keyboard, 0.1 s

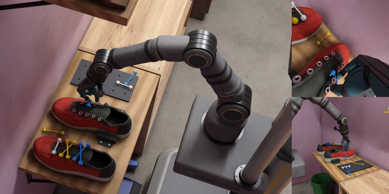R -27 1418 892, 36 93 -10, -90 38 24, 6, tips 13 26 104, 13 53 105, 5 37 62. Base. Camera 1515, 9 84 54, 99 -11 0

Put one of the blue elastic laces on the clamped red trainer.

> a1 f1 s3
